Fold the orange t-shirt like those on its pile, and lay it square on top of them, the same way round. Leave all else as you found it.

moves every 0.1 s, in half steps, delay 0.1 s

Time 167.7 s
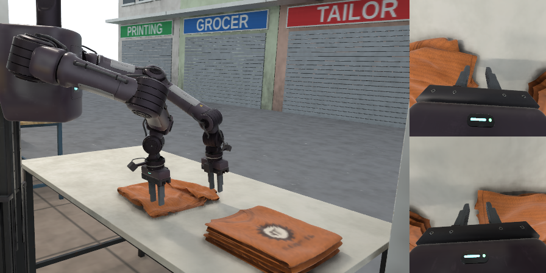C510 R465614562508599506431501572039e465515490 L518615608511599509568500427037e448507618

R498500499500500500495
hold
R498498499
R498498499500500500505
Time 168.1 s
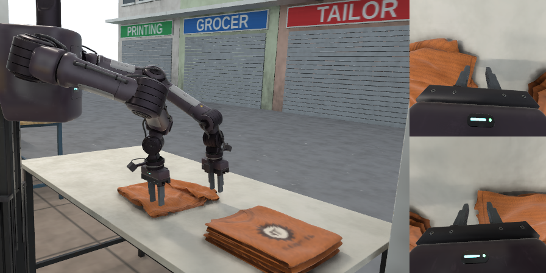C510 R465614562508599507431501572042e465515490 L518615608511599510568500427037e448507618

hold
hold
R497500497 L496498499
R496506499 L494506500
R494516498 L493514505
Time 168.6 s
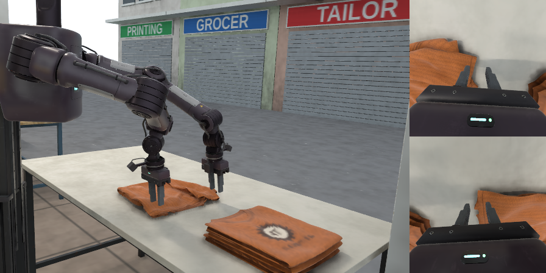C510 R465614562508599507431501572037e465515490 L518615608511599510568500427037e448507618

R493522499 L493520508
R494524500 L493522508
R494522500 L492524506
R493522499e498508506 L491526508
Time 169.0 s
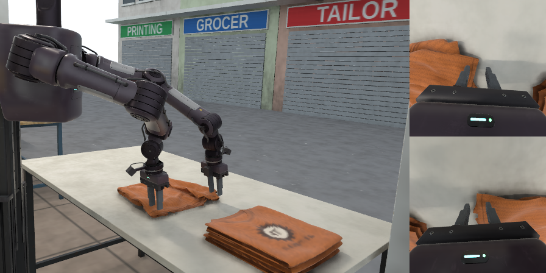C510 R464618562508599506431501572037e464518491 L518620610511599510568500427037e448510617

R493522499e498508506 L492522506
R496518499e496508505 L492518503
R496510499 L494508500
hold
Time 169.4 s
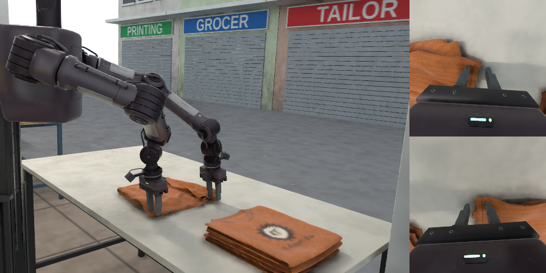C510 R463623562508599507431501573037e463520492 L517625611511599510568500427037e447514616

hold
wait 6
R500500497 L496498499
R500502497 L496500499
R498504499 L496504499
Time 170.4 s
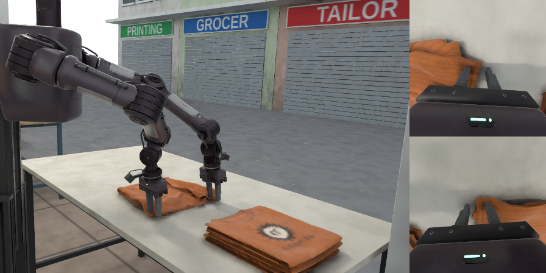C510 R463624562508599507431501572037e463520492 L517625611511599510568500427037e447514616

R497504500 L496504499
R498504499 L496502499
R498504499 L496502499
R498504499
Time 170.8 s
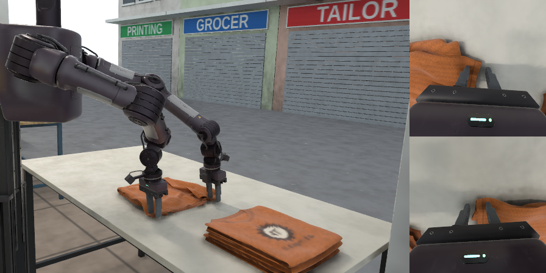C510 R463625562508599507431501572037e463521492 L517626611511599510568500427037e447515615

L496502499
R498502499
R498504499 L496502499
R497504500501500498495 L494504500500500500494
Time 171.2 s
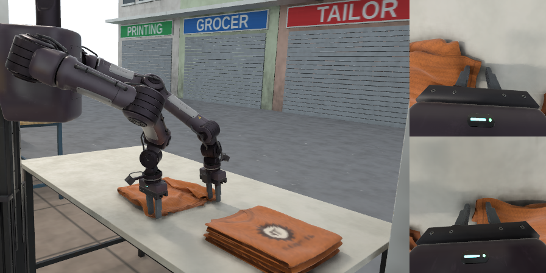C510 R463626562508599507431501572037e462521492 L517626611511599510568500427037e447515615

R496504502 L493502502
R496504502500500500489 L492502503500500500489
R495502503 L492502503
R496502502500500500494 L492502503498500499495
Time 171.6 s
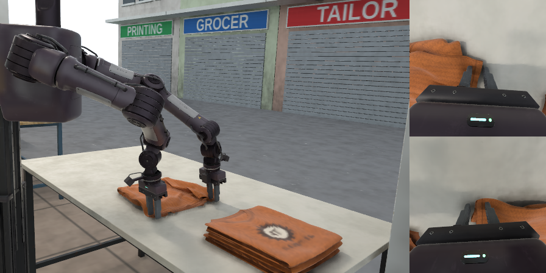C510 R462626563508599508431500572027e462522493 L516627612510599510568500427026e447515615

R496504502 L492502503
R496504499498502499493 L493502502500500500493
R494502500 L493502505
R496502502500500500496 L492502503500500500496
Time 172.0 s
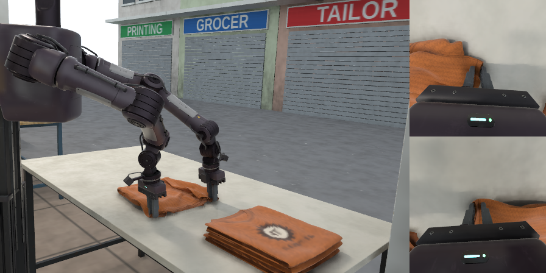C510 R462626564508599508431500573014e462522493 L515627613511599510568500427014e447515617

R495504503 L490502505
R494504500500500500497 L492502503500498500497
R493502502 L493502505
R493502502 L492502503500500500495
